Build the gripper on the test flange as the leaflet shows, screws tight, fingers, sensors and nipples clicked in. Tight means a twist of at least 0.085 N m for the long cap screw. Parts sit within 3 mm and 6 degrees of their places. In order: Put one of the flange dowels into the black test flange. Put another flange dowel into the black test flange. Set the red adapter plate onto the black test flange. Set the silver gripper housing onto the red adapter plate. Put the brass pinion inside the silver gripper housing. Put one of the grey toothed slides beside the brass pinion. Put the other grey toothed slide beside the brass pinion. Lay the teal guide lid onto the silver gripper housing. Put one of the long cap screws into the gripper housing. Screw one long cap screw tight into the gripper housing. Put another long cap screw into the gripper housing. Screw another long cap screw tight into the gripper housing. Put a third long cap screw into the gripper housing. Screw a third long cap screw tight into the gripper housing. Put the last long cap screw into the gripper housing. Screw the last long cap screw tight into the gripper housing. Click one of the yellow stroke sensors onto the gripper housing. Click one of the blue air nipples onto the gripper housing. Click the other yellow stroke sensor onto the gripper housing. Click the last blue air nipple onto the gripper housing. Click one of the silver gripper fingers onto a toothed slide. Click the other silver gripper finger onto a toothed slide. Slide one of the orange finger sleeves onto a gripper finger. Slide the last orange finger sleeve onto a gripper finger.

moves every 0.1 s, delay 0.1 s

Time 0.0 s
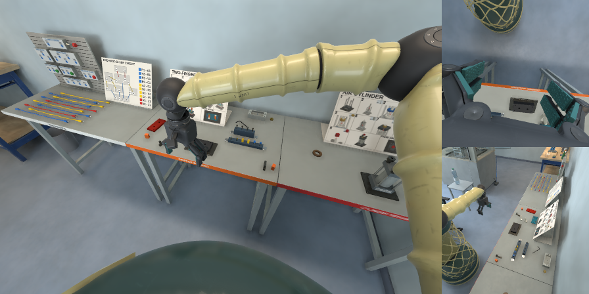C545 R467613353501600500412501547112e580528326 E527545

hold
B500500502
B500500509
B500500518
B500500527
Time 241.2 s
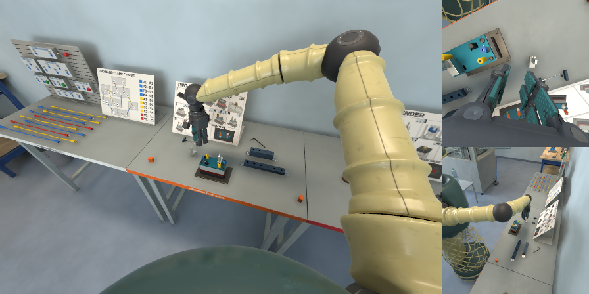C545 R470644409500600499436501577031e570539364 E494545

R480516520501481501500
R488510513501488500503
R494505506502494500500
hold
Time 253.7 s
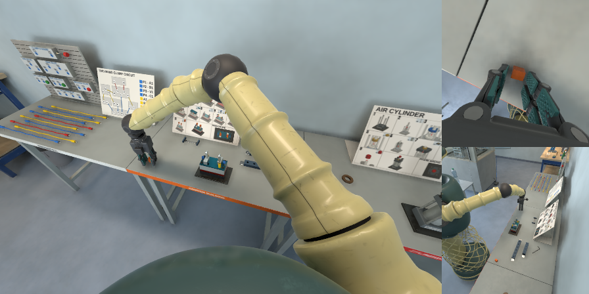C545 R406669397501600499600499498040e499547358 E494545

R500499500501500500470
hold
hold
hold
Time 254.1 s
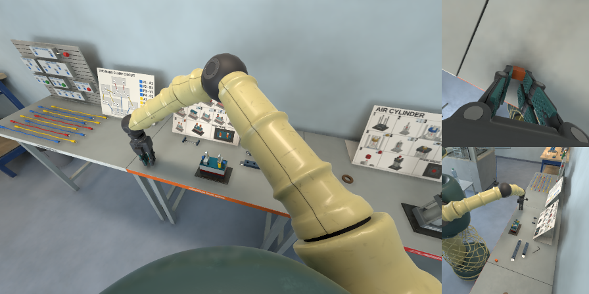C545 R406669397501600500600499498021e499546358 E494545

hold
hold
R500497500
R501492500
R504484499500498500500
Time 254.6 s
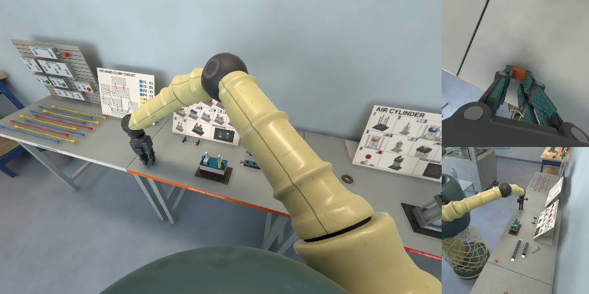C545 R406667397501600500600499498021e499545358 E494545

R510477498500495500500
R521473497500490500500
R533472495499485500500
R542472493499482500500e543471505
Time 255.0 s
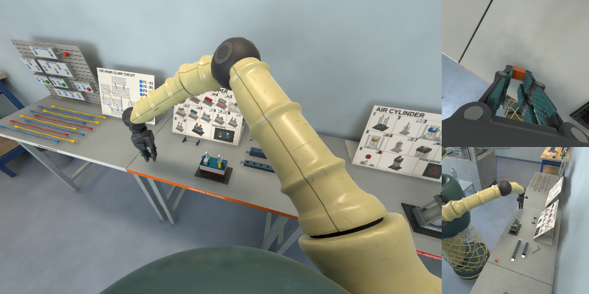C545 R415656395500600501599500512021e510535359 E494545

R546472492499479500500e547470503
R547474492499478500500
R548476492499478499500
R550477493499477499500
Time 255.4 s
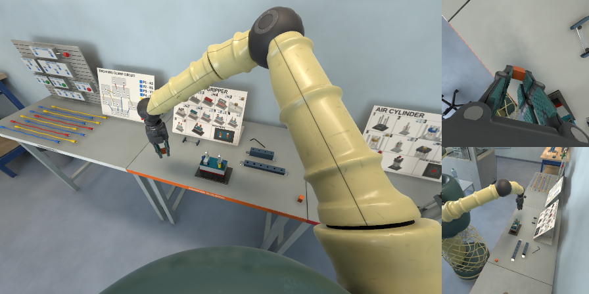C545 R433646392499600501592500540021e526525359 E494545

R550478492499477499500
R551480492499477499500
R552482492500476499500
R552484492500476500500
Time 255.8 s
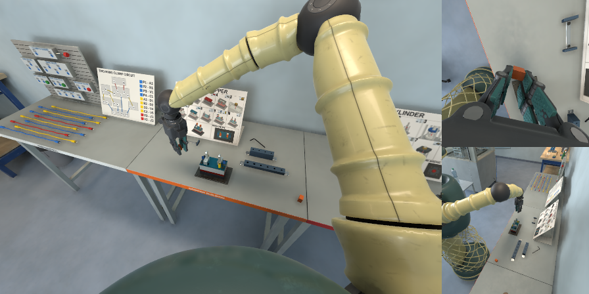C545 R458636387500600501569500573021e556517357 E494545

R552485491499476500500e555493490
R550487491499477499500
R546490492499479499500
R534495495499484499500
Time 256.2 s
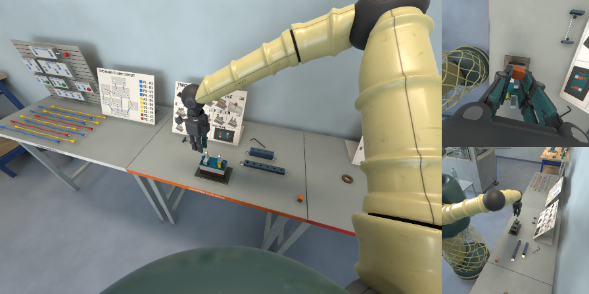C545 R477631383499600500543500590021e574514354 E494545

R522498497499490499500
R510500499500495499500
R502500499
hold
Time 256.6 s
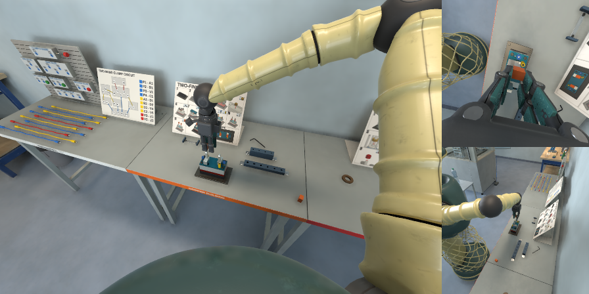C545 R485630382500600500531500595021e586515351 E494545

hold
hold
R500500500
R500501500
R500502500
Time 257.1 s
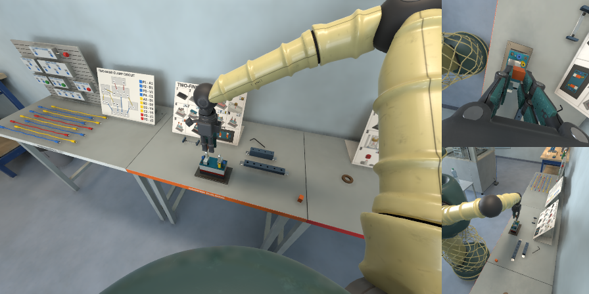C545 R485630382500600500531500595021e586515351 E494545

R500504500
R499505500
R499506500500501500500
R500507499
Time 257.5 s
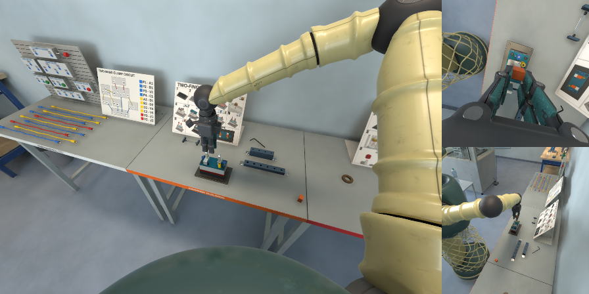C545 R485632382500600500531500595021e585516352 E494545

R500508499
R500510500
R500511500
R500510499
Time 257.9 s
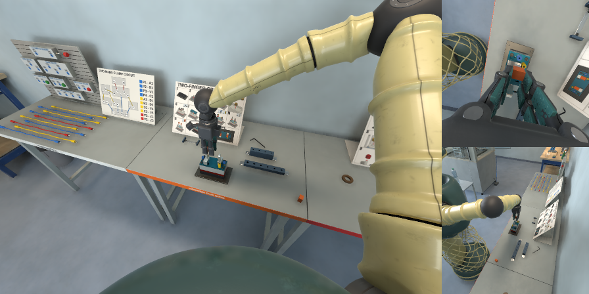C545 R485635382500600500532500595021e584517353 E494545

R500508499
R500504500
R500502500
hold
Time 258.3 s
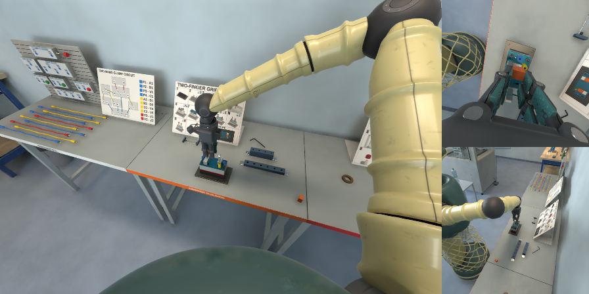C545 R485639382500600500532500595021e584519353 E494545

hold
R500501499500500499515
R500501499500500499509
R499500500
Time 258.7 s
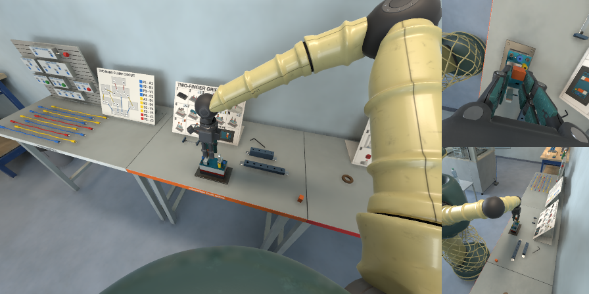C545 R485639382501600500532500595030e583519354 E494545

hold
R500497500
R500494500
R500488500
